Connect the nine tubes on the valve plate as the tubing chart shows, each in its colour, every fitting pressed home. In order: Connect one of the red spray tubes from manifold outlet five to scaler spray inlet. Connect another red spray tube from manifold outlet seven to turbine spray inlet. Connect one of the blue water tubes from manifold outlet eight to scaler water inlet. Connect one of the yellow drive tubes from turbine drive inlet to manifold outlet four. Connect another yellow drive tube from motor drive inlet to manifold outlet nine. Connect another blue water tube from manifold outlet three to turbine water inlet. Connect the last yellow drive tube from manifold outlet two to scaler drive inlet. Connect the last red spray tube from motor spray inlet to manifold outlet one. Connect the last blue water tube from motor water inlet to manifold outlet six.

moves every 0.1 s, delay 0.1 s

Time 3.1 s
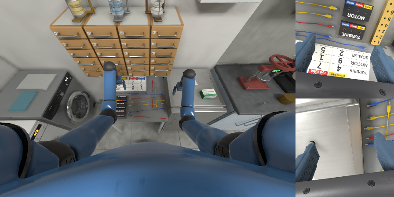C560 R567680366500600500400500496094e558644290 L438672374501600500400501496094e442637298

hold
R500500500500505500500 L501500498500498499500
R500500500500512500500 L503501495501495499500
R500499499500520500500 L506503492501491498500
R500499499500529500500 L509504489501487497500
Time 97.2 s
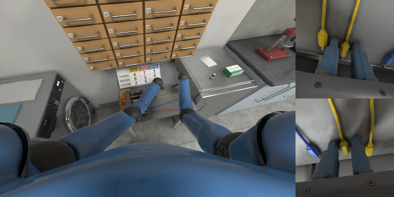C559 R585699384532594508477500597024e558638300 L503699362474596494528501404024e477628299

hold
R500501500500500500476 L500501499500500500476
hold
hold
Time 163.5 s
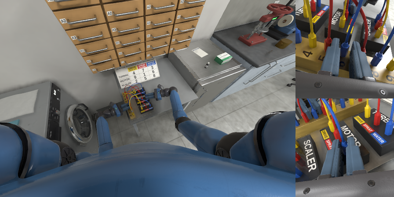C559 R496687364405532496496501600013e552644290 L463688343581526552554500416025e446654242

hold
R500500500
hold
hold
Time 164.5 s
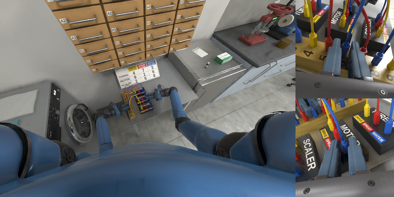C560 R497687364405532496496500600017e553645289 L462687342581526552554500416017e446654242

R532478503500500500538 L473482482500499500538
R533475503 L472478481
R531475502500500501540 L473476483500500501540
R527478501500499501540 L477478486500500500540
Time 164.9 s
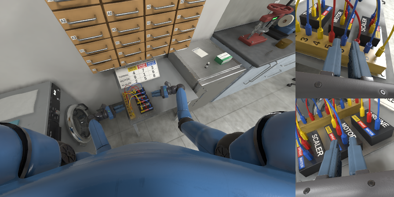C559 R510678365405532497497500600022e557645288 L450680335581526553555500417017e448654240

R522482500500499500540 L481482489500501500540
R516486500500500500540 L486486492500501500540
R511490500500500500528 L490491494500501500540
R506494500 L495495497500501500531
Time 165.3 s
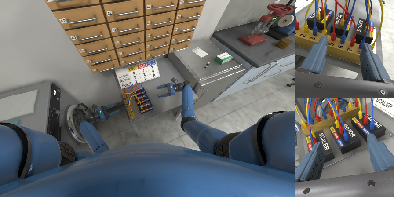C560 R521670365405532497496500600087e561644289 L441672329581527553555500416070e448654241

hold
hold
hold
hold
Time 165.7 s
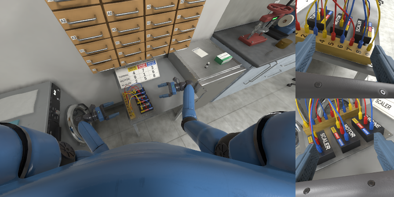C560 R522668365405532496496500600093e561644289 L440671329581527552554500416094e447654242

hold
hold
hold
hold
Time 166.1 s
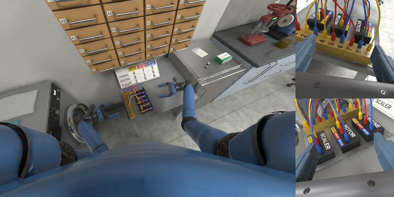C560 R522669365405532496496500600093e561644289 L440671329581527552554500416094e447654242

hold
hold
hold
hold
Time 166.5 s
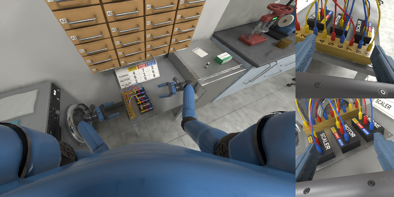C560 R522669365405532496496500600093e561644289 L440671329581527552554500416094e447654242

done
